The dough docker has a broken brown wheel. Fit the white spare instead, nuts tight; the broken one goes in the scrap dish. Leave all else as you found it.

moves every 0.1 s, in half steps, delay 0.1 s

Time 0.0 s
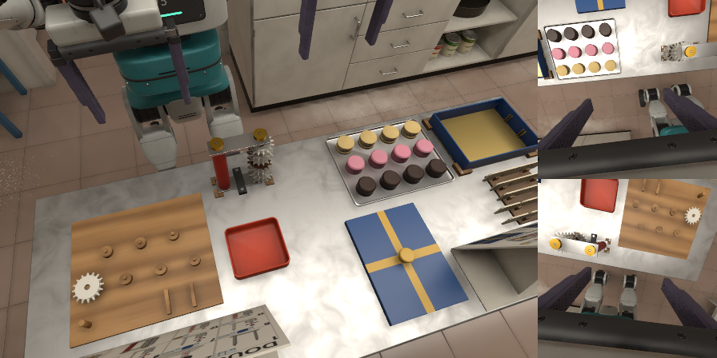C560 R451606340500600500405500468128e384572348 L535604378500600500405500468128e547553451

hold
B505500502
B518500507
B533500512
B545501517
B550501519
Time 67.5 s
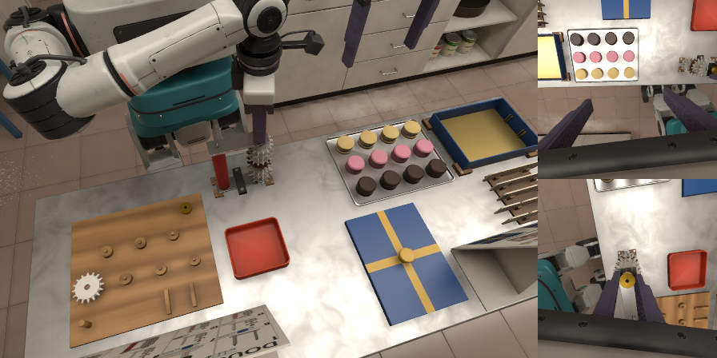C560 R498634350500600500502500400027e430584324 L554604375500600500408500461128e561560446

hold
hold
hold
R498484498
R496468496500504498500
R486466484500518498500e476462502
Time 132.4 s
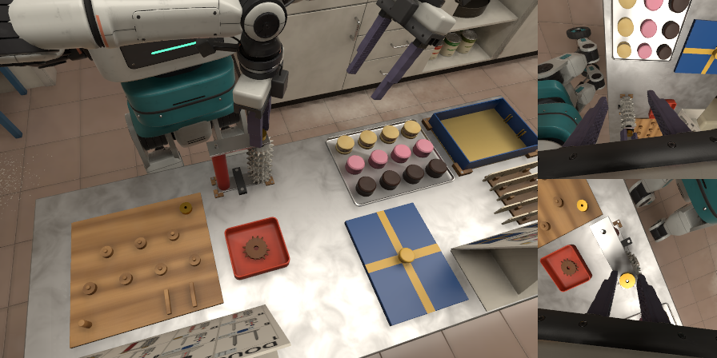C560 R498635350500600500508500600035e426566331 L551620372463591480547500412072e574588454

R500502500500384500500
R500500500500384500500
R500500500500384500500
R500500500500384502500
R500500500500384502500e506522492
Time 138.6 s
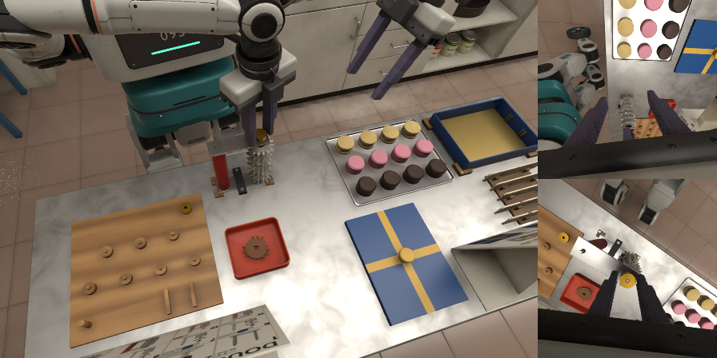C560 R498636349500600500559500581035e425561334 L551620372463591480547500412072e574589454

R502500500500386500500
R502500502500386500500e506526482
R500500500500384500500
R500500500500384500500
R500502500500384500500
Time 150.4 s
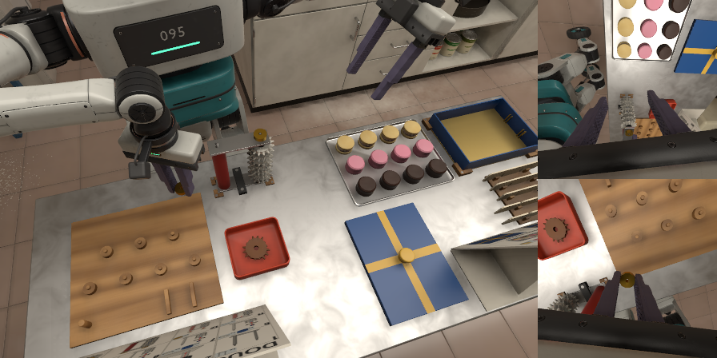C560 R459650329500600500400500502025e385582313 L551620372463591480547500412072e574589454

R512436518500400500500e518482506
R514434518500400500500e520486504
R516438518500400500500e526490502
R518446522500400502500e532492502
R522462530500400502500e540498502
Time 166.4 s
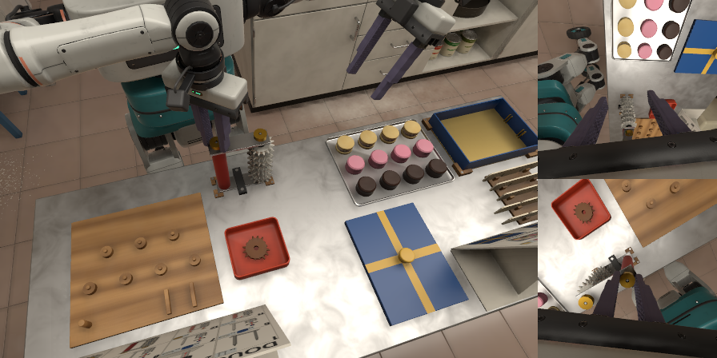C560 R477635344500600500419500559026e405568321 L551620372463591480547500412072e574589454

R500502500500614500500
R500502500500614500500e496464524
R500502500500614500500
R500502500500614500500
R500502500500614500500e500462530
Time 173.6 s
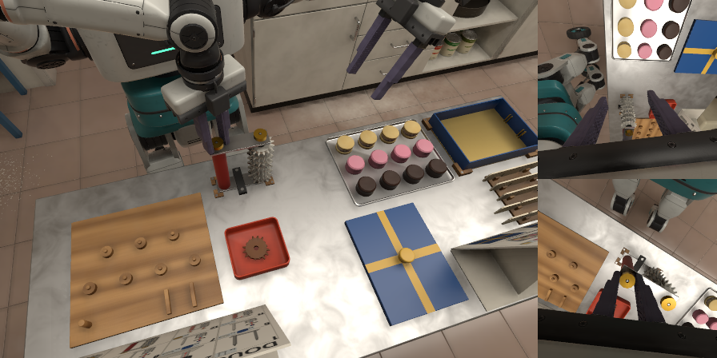C560 R477636344500600500590500544027e404549337 L551620372463591480547500412072e574588454

R500502500500616500500
R500502500500616500500
R500502500500616502500
R500502500500616502500e510486530
R500502500500608500515e506494516
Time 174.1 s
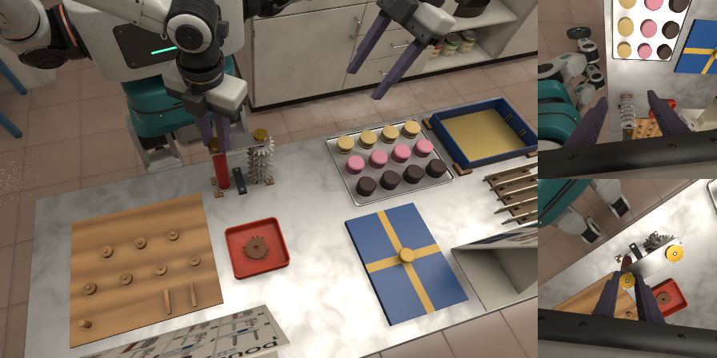C560 R477636344500600500579500439027e407542348 L551620372463591480547500412072e574589454

R500502500500566500508
R500502500500522502500
hold
R500500500500492500500
R500500500500450500500
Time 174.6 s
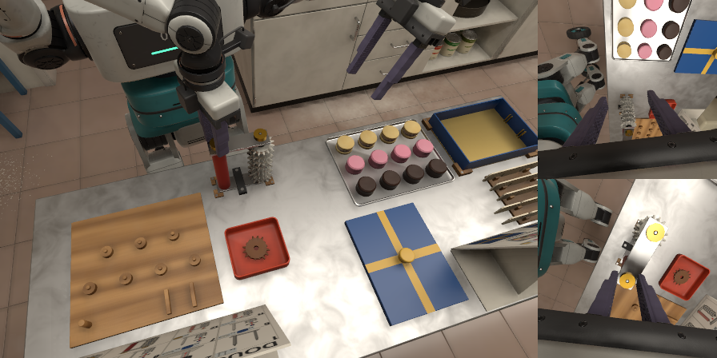C560 R477636344500600500560500420035e407541350 L551620372463591480547500412072e574589454

R500500500500406500500
R500500498500386500500
R500500500500384500500
R500500500500384498500
R500500500500384498500
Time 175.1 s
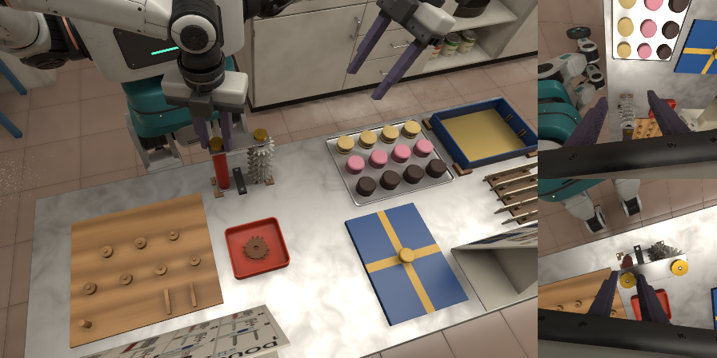C560 R477636344500600500600500508035e404550336 L551620372463591480547500412072e574589454

R500500500500384500500
R500500500500384500500e500534466
R500500500500386500500
R500500500500384500500
R500502500500384500500
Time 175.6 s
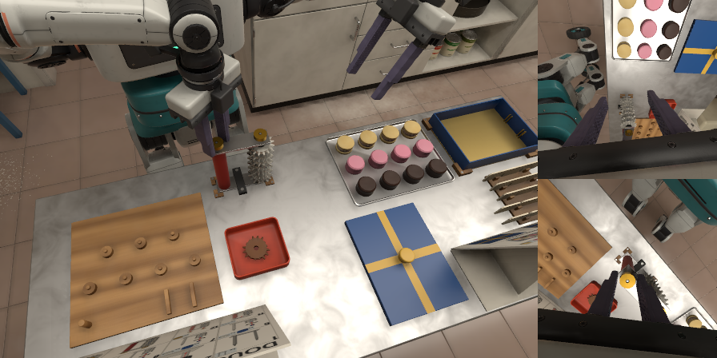C560 R477636344500600500537500593035e404560326 L551620372463591480547500412072e574588454

R500502500500384500500e502532476
R500500500500384500500
R500500500500384500500
R500500500500384500500
R498500500500384500500e506530486
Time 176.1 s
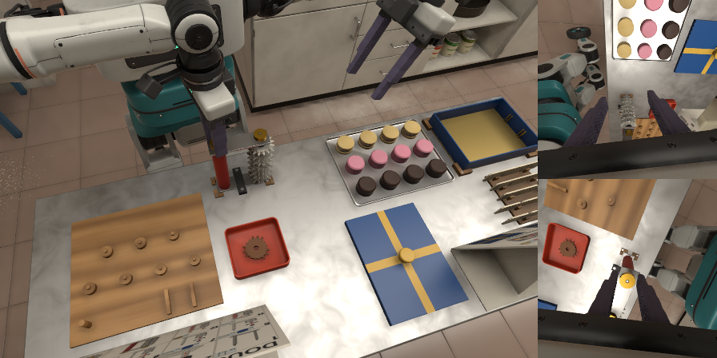C560 R477636344500600500433500575035e405570320 L551620372463591480547500412072e574588455

R500500500500384500500
R500500500500384500500
R500502500500384502500
R500502500498384502500e510522492
R500500500500384500500
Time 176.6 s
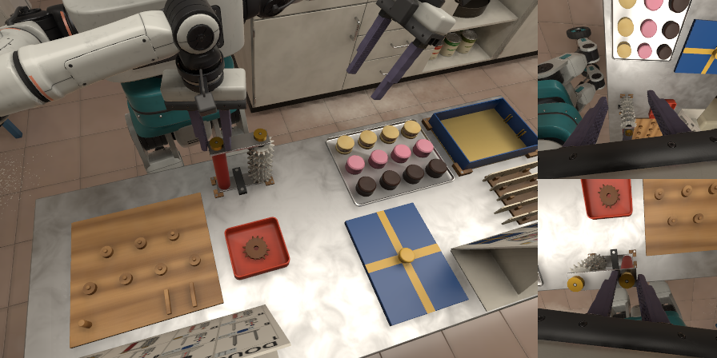C560 R477636343500600500403500474035e407578316 L551620372463591480547500412072e574588454

R498500502500384500500
R498502500500386500500
R500500500500384500500e506516496
R502498500500384500500e502496502
R500498500498392500466
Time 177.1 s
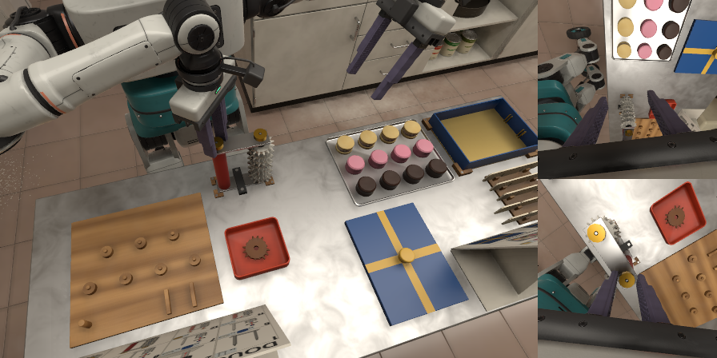C560 R477636344500600501480501402035e409583315 L551620372463591480547500412072e574589454

R500500500498434500500
R500502500500476500500
hold
hold
hold
R500502500500550500500e494484504
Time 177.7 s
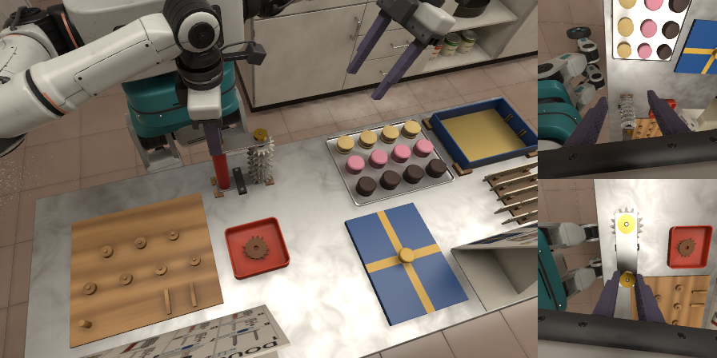C560 R477636344500600500510500401027e409585315 L551620372463591480547500412072e574589454

R500502500500600500500
R500502500502616500500
R500502500502616500500e490472508
R500502500500616500500
R500502498500616500500
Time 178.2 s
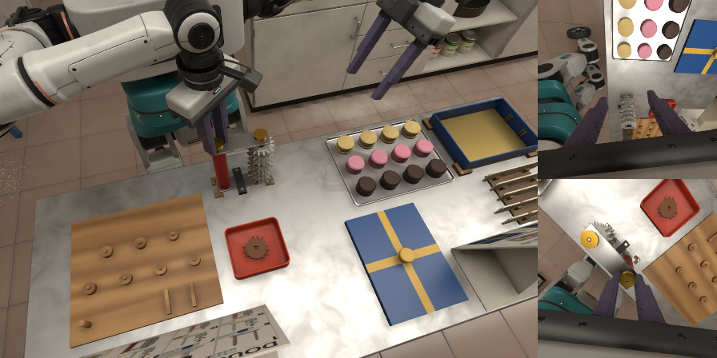C560 R477636344500600500427500432027e407577317 L551620372463591480547500412072e574588454

R498502498500616500500
R498502498500618500500e488466514
R498502498500618500500
R498502498500616500500
R498502498500616500500e492464520
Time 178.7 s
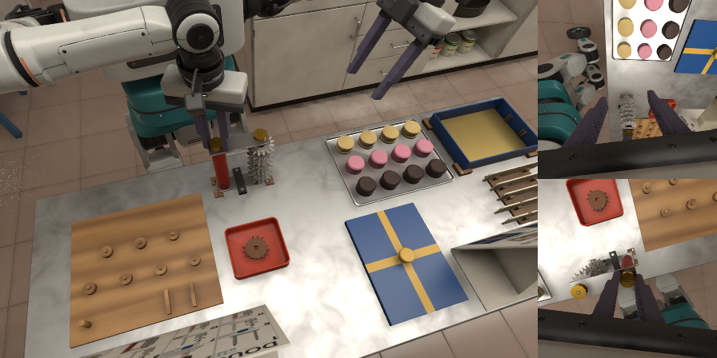C560 R477636344500600501407500536027e405569320 L551620372463591480547500412072e574588454

R498500498498616500500
R496500498498616500500
R496500498500616500500
R496500500500616502500e498460532
R498500500500616502500
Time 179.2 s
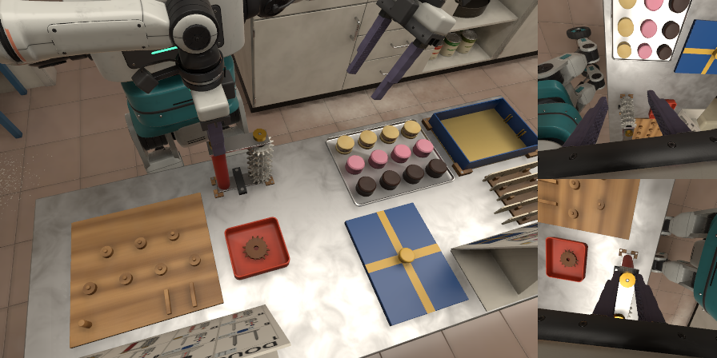C560 R477636344501600500490500599027e404559327 L551620372463591480547500412072e574589454

R498500500500616502500
R498500500500616500500
R498500500500618500500e504460542
R498500502500618502500
R498500502500618502500
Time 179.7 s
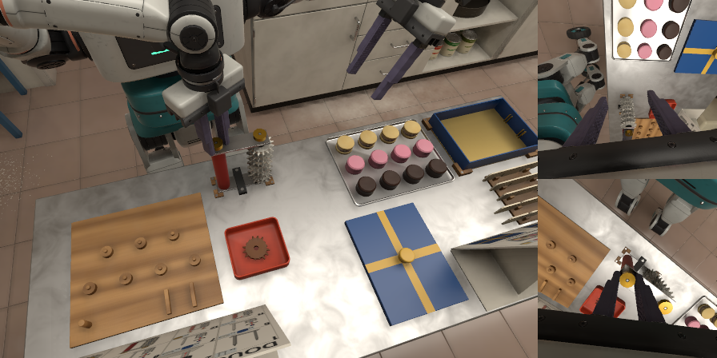C560 R477636344500600500584500554027e404549337 L551620372463591480547500412072e574588454

R500500500500618500500
R500500498498616502500e514464556
R498500498498618502500e514472548
R498500500500620500500e506488522
R500500500500612500500e504492516
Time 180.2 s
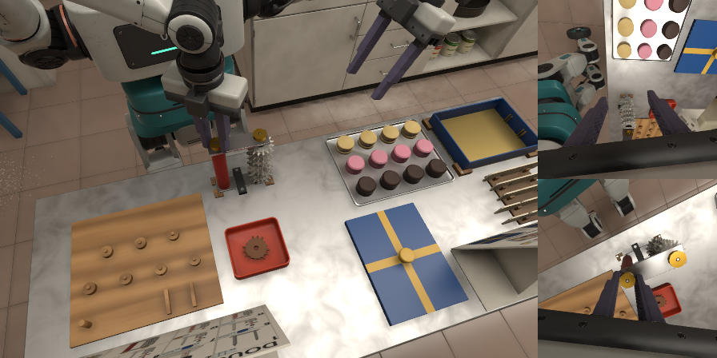C560 R477636344500600500586500449028e406542348 L551620372463591480547500412072e574588454

R498500500500570500500
R500500502500524500500
hold
hold
R500500500500530500500
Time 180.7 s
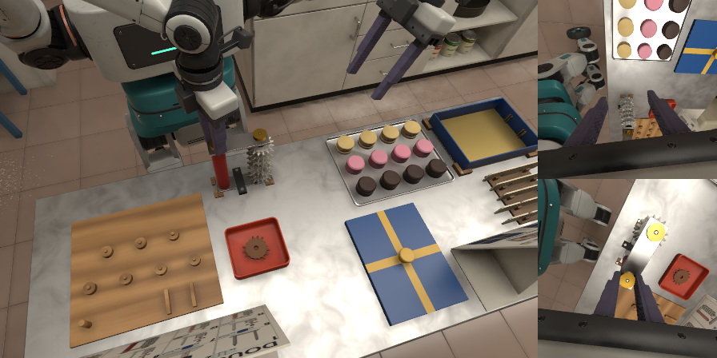C560 R477636344500600500558500419025e407541350 L551620372463591480547500412072e574589454

R500500500500552500500
R500500500500540500500
hold
R500500500500506500500
hold
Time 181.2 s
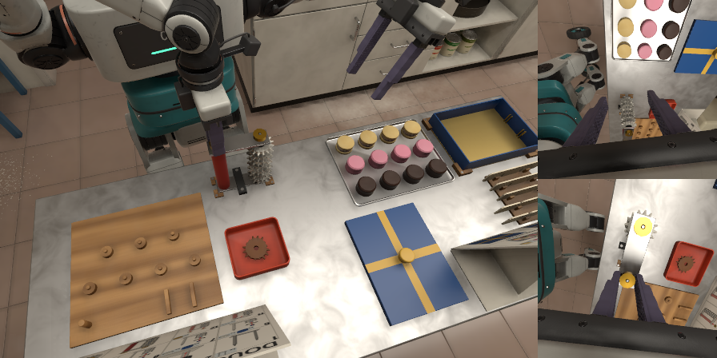C560 R477636344500600500537500407027e408540353 L551620372463591480547500412072e574589454

hold
R500500500500502500523
hold
hold
hold
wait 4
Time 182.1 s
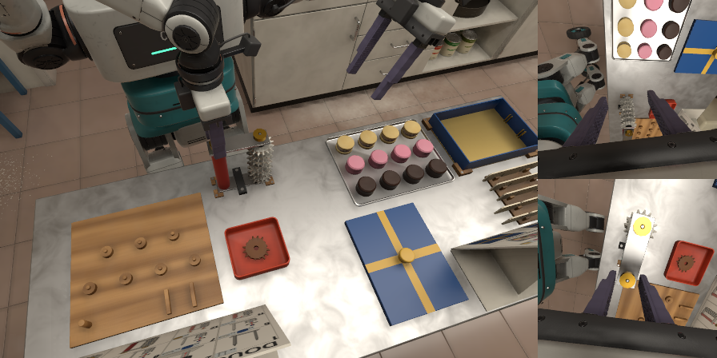C560 R477636344500600500536500407050e408539353 L551620372463591480547500412072e574589454

R500498500
R500486500
R500472500500498500535
R492454502500490500500
R482442506500480500500
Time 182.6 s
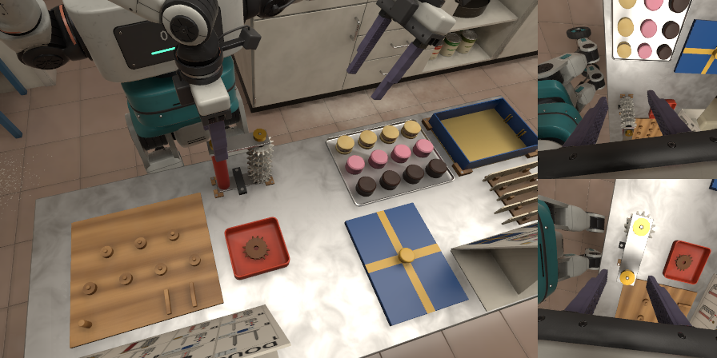C560 R476630344500600500539500408085e405539354 L551620372463591480547500412072e574589454

R466446510500466500500e448502476
R452458514500450502500e438510466
R446466512500444502500e438512470
R448468514500442502500e440520464
R448468516502442502500e442522464
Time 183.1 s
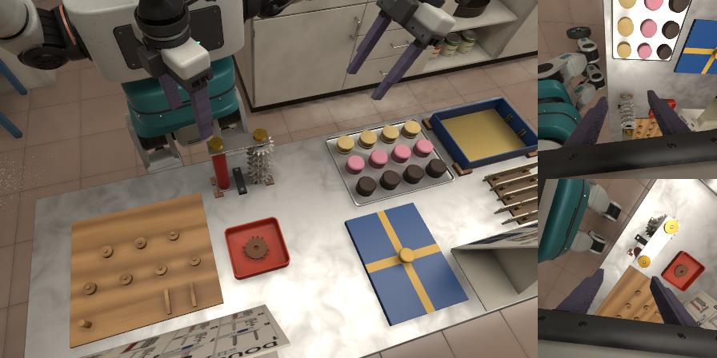C560 R464618347500600499575499434085e389541347 L551620372463591480547500412072e574589454

R446470514502444502500
R448468514500444500500
R450470514500446500500
R460478512500458502500
R476486508500472502500
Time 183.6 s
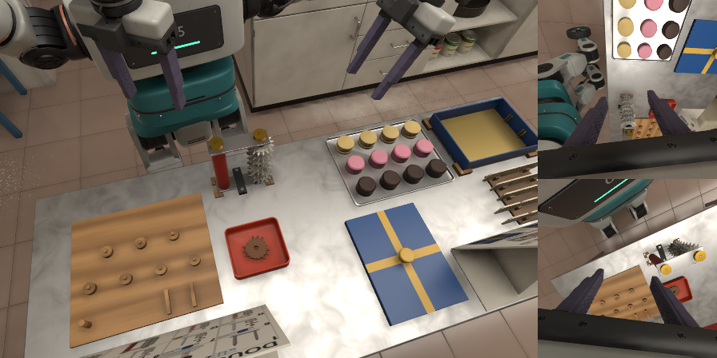C560 R450610350500600499598499479085e375546342 L551620372463591480547500412072e574589454

R490492504
R496498500502498502500
R500500500
R500500500500500500500
hold
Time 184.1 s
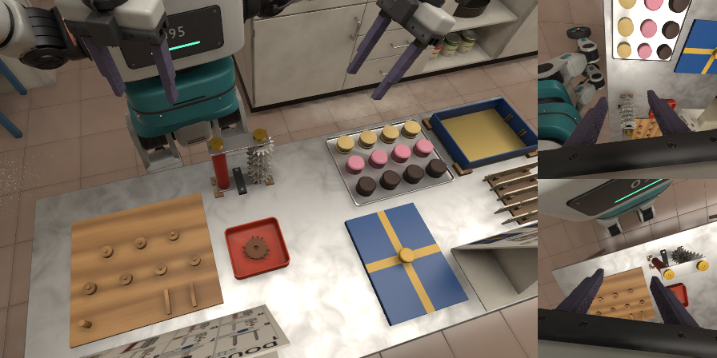C560 R449609351500600500599500485085e374546341 L551620372463591480547500412072e574589454

hold
hold
hold
hold
hold
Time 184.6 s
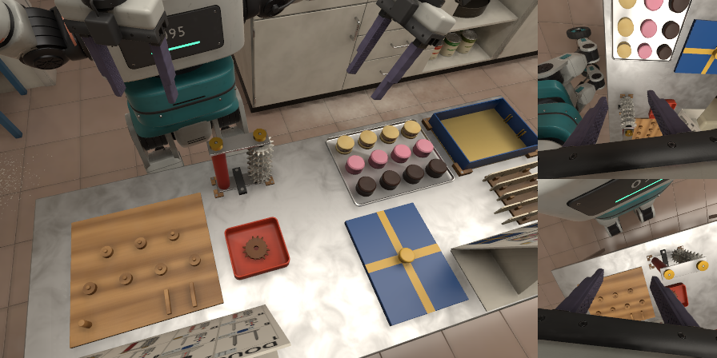C560 R449609351500600500599500484085e374546342 L551620372463591480547500412072e574588454

hold
hold
hold
hold
hold
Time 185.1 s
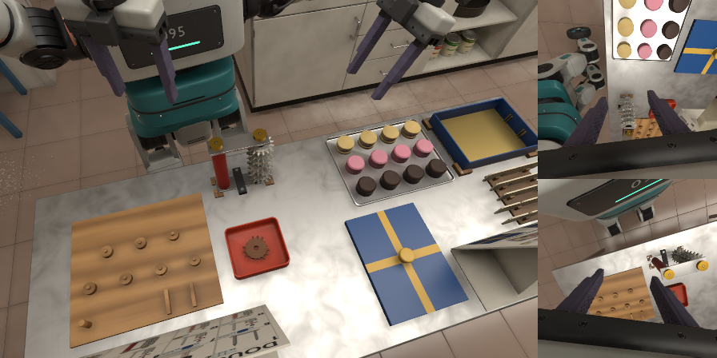C560 R449609351500600500599500484085e374546342 L551620372463591480547500412072e574588454

done
